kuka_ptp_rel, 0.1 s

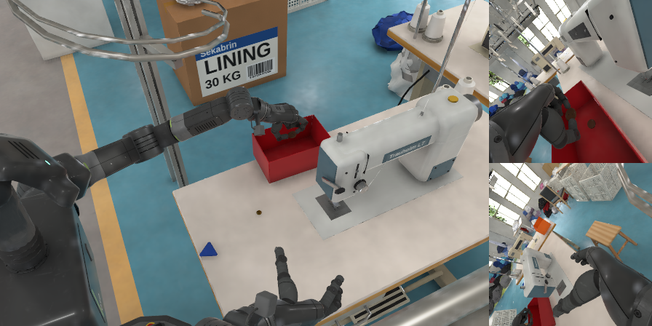R joints 51 50 -12 141 -132 90 -41, 474 -194 1080, 61 76 -24, 66 -65 -39, 96, tips 15 -12 123, 21 106 124, 4 106 125, -13 107 122, -28 104 102. L joints 65 36 -36 73 44 -58 10, 717 293 875, 27 -4 -96, -95 15 -27, 13, tips 17 -27 107, 18 -65 108, 6 -45 64, -10 -42 58, -22 -41 52. Torso joints 204. Camera 276 -457 1726, 23 63 -75, 91 -41 -6

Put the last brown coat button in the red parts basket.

L: PTP_REL {A1 0.64, A2 -1.69, A3 -0.80, A4 -4.26, A5 0.38, A6 -0.58, A7 -1.43}
L: GRIP(0.0)
